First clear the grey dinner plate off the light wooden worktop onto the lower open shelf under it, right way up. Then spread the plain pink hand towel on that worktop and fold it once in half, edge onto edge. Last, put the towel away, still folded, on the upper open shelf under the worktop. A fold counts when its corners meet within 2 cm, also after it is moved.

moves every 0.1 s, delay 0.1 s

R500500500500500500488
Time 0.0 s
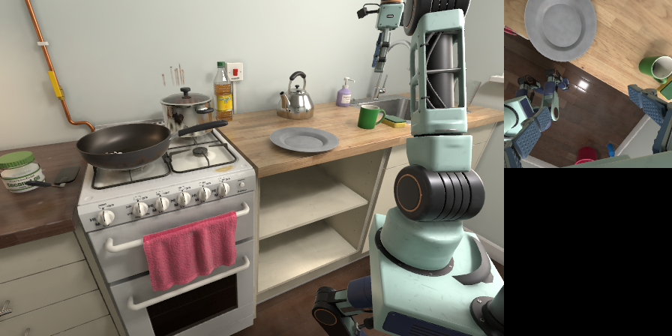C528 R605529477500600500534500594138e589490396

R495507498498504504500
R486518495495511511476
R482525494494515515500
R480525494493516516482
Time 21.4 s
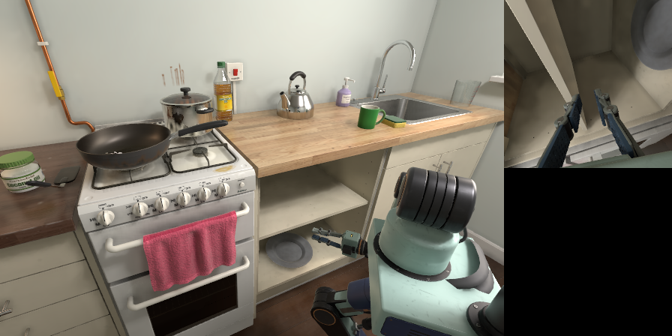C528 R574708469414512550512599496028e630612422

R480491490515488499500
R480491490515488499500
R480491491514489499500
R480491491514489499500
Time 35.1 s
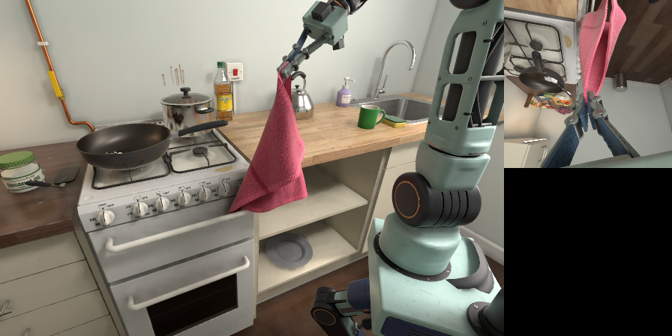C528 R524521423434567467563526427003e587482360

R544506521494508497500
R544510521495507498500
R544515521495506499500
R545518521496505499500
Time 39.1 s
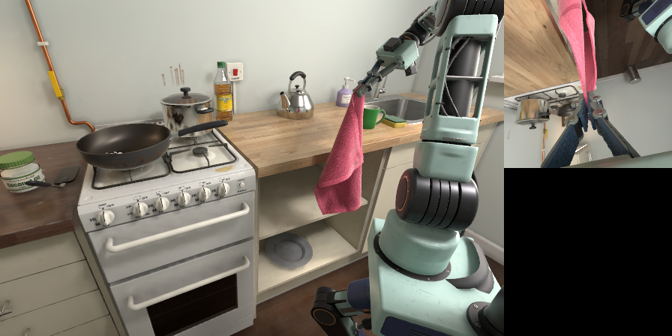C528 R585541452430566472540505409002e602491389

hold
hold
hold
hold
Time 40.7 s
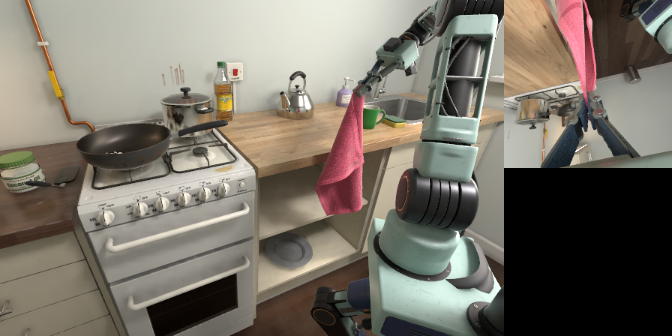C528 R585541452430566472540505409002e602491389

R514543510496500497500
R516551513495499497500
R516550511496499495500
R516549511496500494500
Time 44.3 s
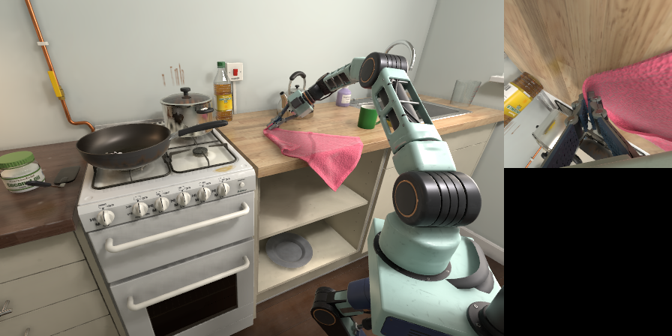C528 R519593517425566509550565443002e586523427

R464499490514491491500
R464499490514491491500
R467499491513492492500
R480500495508495495500
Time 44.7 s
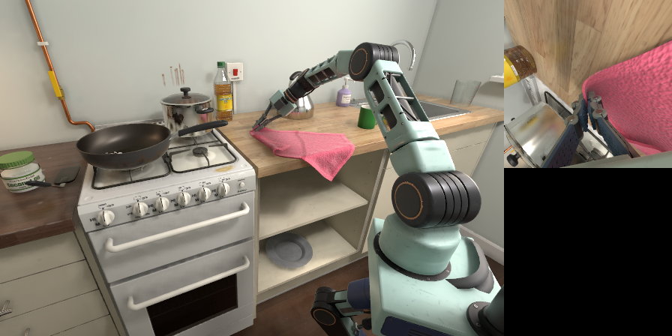C528 R504592513433573514565567465002e576518422

hold
hold
hold
hold
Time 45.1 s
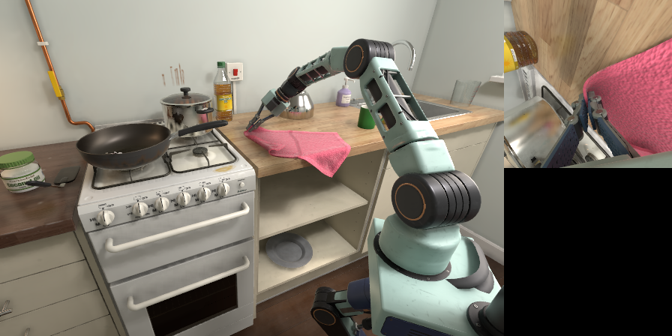C528 R499592512435574517569566472002e573516420

R500500500500500500527
hold
hold
hold
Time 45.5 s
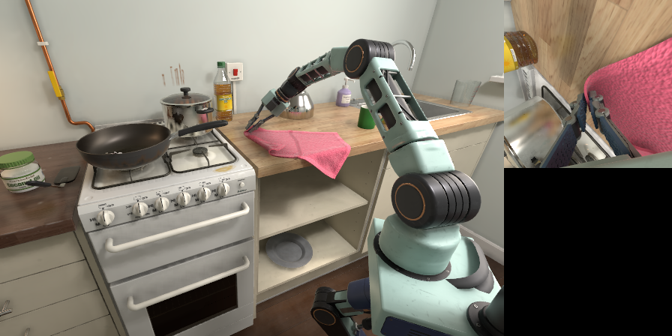C528 R499592512435574517569567472013e573516420

hold
hold
R500499500
R502483500
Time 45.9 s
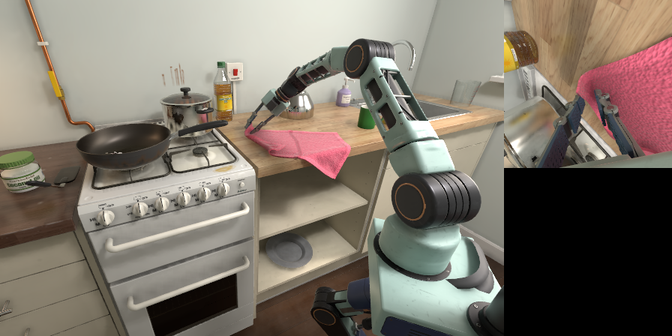C528 R499592512435574517569567472028e573516420

R507465500501499499500
R521466500501497495500
R536482501501495491500
R548492502501493489500
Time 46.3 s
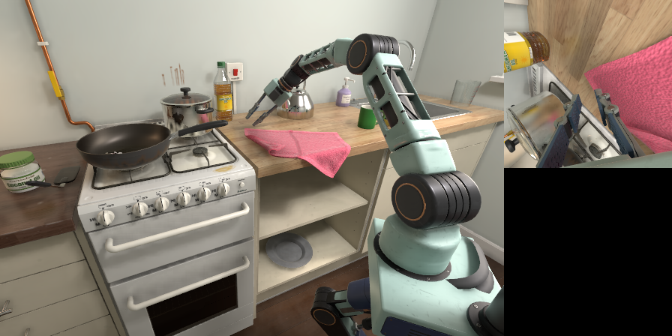C528 R503581512437576516572565475030e573513418

R553495501501492488503
R554497501500492488500
R553499502500492487500
R554499502501492487500
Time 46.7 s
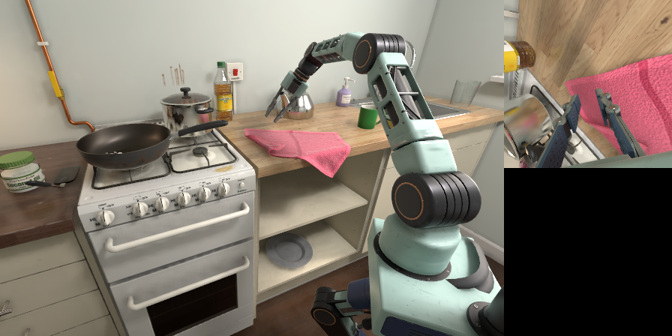C528 R525578513450586511584552484033e578513418

R553498501501492487500
R554498501501492488500
R552498501501492488500
R553497502501492487500
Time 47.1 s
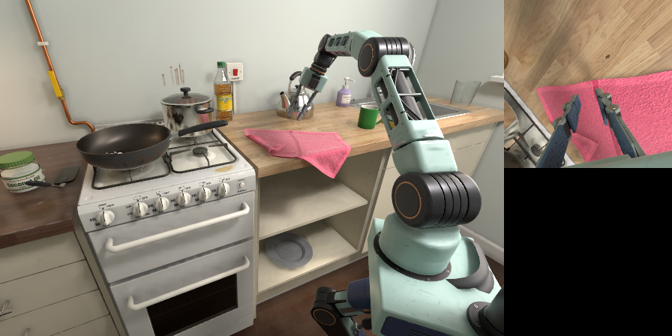C528 R549577513465594508594535496033e582515420

R553497502501492487500
R553498501501492487503
R554498501501492487500
R553497501501492487500
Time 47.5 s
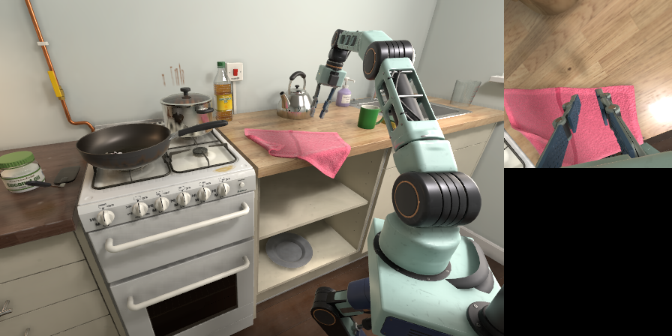C528 R572576514483598506598516509034e586517422

R552498501500493488500
R532498501500495492500
R510500501
R500500500
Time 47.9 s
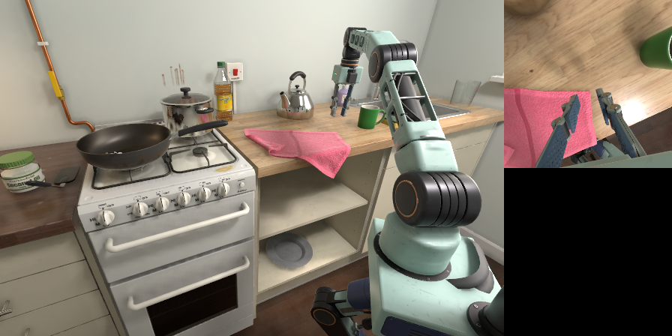C528 R593575515498600506598501520036e589518424

hold
R499502499
R496515496
R494530491
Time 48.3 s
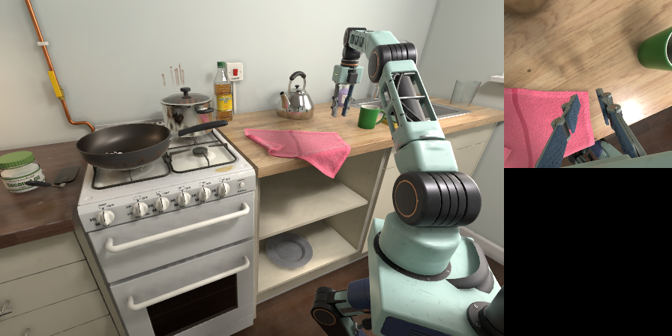C528 R593575515499600506598500520036e589518423

R494535489
R496532491
R497527495
R499522498500500500488
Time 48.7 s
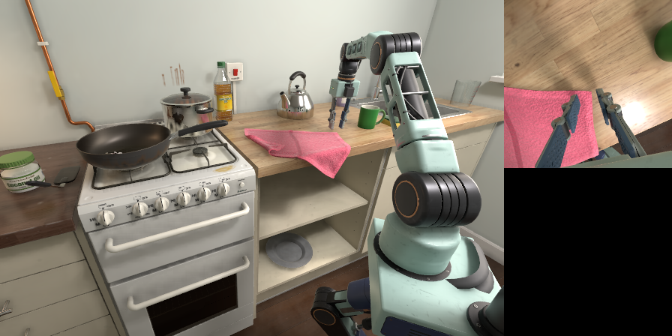C528 R591589511499600506598500519036e587512419

R500513500
R501508500500500500477
R502508501
R502508500500500499494
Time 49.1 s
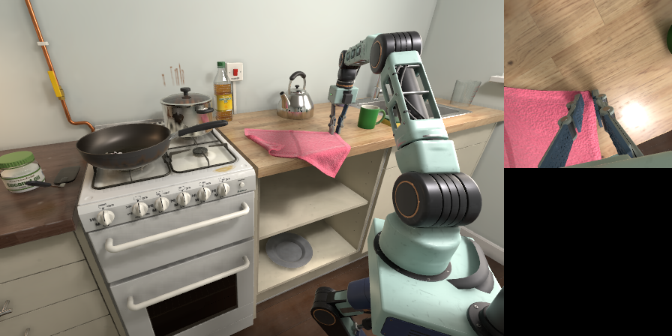C528 R590594510498600507598501520013e587512418

R502508500499500499494
hold
R503508500
hold
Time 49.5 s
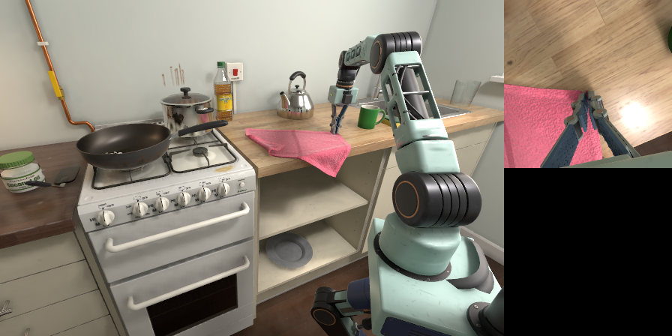C528 R590594510498600507598501520004e587512419

hold
R502500513504499499500
R502493527508497498500
R500489533510496498500
R499488533511496498500
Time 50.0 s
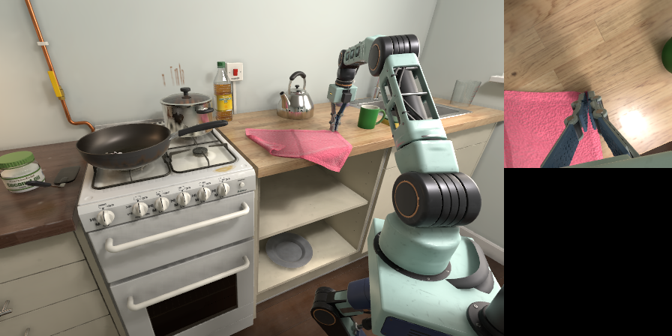C528 R590592518499599514597498523003e587514420

R499493534512496498500
R499498536512496498500
R499501536512496498500
R500502536513496498500
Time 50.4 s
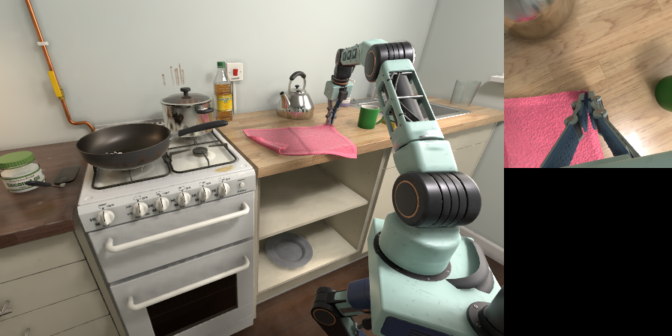C528 R589590533500595531596491528003e586518423

R500503536513495498500
R500503536513495498500
R500503536513496498500
R499502533512496498527
